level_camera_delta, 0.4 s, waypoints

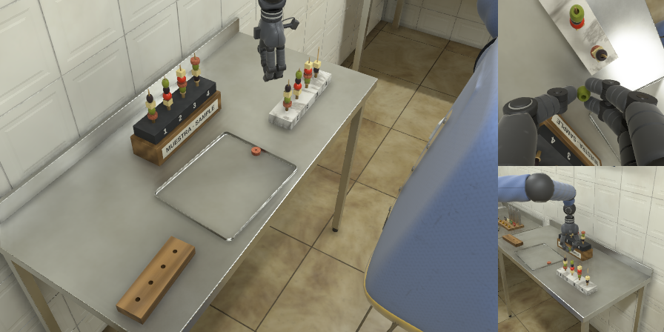R 64 894 1296, 0 100 0, 34 0 -94, 9, tips 0 -16 177, 15 15 178, -15 16 178. Base. Camera 1070, 0 71 71, 100 0 0

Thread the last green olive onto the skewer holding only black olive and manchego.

R571479569500470500491t500503499i500498500m500496499 B500500500
